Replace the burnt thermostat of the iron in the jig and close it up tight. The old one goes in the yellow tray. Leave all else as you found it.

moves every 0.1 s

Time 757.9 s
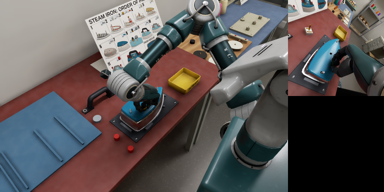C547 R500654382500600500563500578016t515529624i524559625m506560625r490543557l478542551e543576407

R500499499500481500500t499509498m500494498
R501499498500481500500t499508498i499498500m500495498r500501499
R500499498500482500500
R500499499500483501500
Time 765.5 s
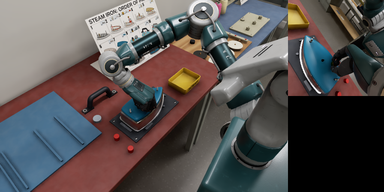C547 R500654382501600500598499478015t515529624i524559626m506560625r490542557l478541552e545583412

R500500499501482500500
R500500499501482500500
R500499498500481500500t501509498i498493498r499501499e495496496
R500499499500481500500l500501499
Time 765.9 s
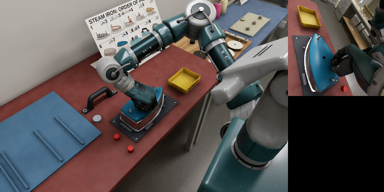C547 R500654382501600500600499506015t516529624i524560626m506560625r490542556l478541552e543582410

R501500499500482500500i498492497
R501500499500482500500t500510497
R500500499500482500500r500501500e498495496
R500500498501482500500t500511497e498488492
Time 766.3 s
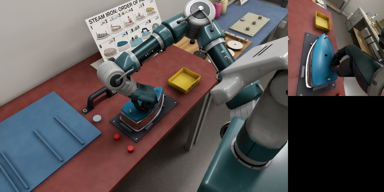C547 R500654382500600500594500533015t516529624i524559626m506560624r490543556l478542551e542580409

R500500498501481500500e499488492
R500500498500481500500i498491497
R500500499500482500500
R500500499500482500500
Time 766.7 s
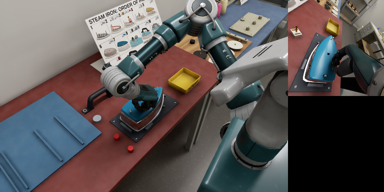C547 R500654382500600501582499558015t516530624i524559626m506560624r490543556l478542551e542577407

R500499498500482500500
R501500499500482500500
R501500499500482500500e505497501
R500499498500481500500
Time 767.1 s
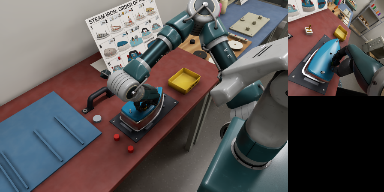C547 R500654382500600500563500578015t516530624i524559626m506560624r490543556l478542551e544576407

R500500498500481500500
R501500499500482500500
R501499499500482500500
R500500498501486501500
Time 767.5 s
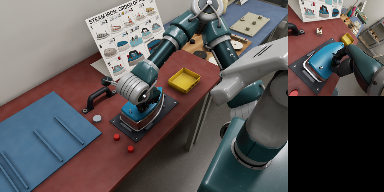C547 R500654382500600500539500592015t516529624i524559626m506560624r490543556l478542551e546576409

R500500498501493501500
hold
hold
Rt500508498i499493498m500499500
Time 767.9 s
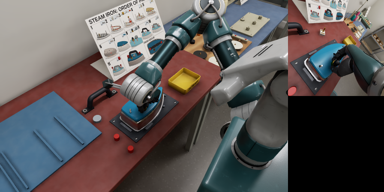C547 R500654382499600501533499594015t516530624i524559626m506560625r490543556l478542551e547576409

Rt500503499i500498499
Rt500499500i500501500m500501500
Rt500499500
Rt500498500i499502500m500502500
Rt500498500i499502500m500503500
Rt500495500i500507500m500507500r500499501l500499501
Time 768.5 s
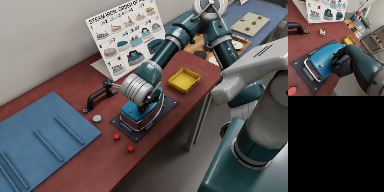C547 R500654382500600501533499594020t516527624i524562626m506562625r490543556l478542551e547576409

Rt500497500i500508499r500500503
R501499499t499499500i500505499r500499504l501498505
Rr500499503l501499503
Rr500498506l501499505
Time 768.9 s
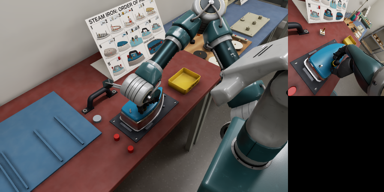C547 R500654382500600501533499594029t515524624i524569625m506568625r490542560l478540554e547576409

Rl500499504
R500500499500501500500r500499504l500499504
R500500499500508500500r500500502
R500500498500515500500
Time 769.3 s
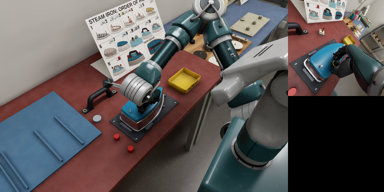C547 R500654382500600501537499593029t515525624i524569625m506568625r490540565l478539559e547576409

R500499498500518500500
R501499498500518499500e494499497
R501500499500519500500
R500499499500519500500
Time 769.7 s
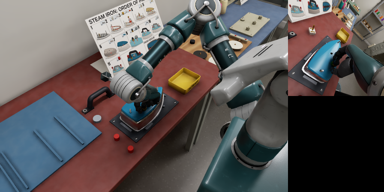C547 R500654382500600501561499579029t515525624i524569625m506568625r490541566l478539559e544576407

R500499499500518500500
R500500498500518500500
R501500498500518500500
R501499499500518500500
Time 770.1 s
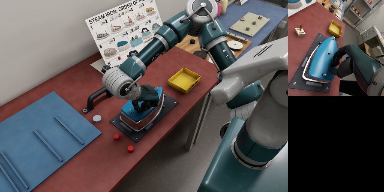C547 R500654382500600501581500559029t515525624i524569625m506568625r490541566l478539559e542578407

R500499499500519500500e499500500
R500499499500519500500
R500499499500518500500
R501500499500518500500
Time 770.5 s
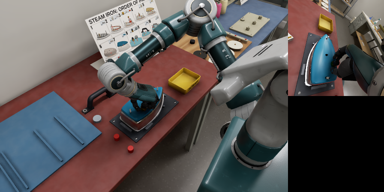C547 R500653382500600501594499534029t515525624i524569625m506568625r490541566l478539559e542578407

R501500499500518500500
R500500498499518500500
R500500498499519500500
R500499498500519500500
